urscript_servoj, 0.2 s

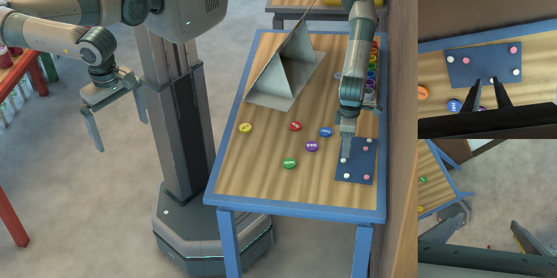R joints 6 110 0 116 111 -87 24, 411 -533 458, 0 0 -100, 0 -100 0, 128. L joints 74 24 -108 81 -101 65 -86, 629 133 44, -1 0 -100, 54 -84 -1, 30. Torso joints 880. Base. Camera 1394 -998 1356, -59 44 -67, 67 73 -11
servoj([0.1101, 1.9236, -0.0031, 2.0248, 1.9343, -1.5155, 0.4235]) # right
rq_move(0) # right
servoj([1.2975, 0.4160, -1.8808, 1.4073, -1.7634, 1.1261, -1.4943]) # left
rq_move(195) # left
set_torso([0.880])
set_base([0.000, 0.000, 0.0000])

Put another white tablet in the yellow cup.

servoj([0.1112, 1.9240, -0.0028, 2.0264, 1.9353, -1.5153, 0.4251]) # right
servoj([1.2828, 0.3774, -1.8770, 1.3614, -1.7677, 1.1173, -1.4972]) # left
set_base([0.000, 0.000, -0.0005])
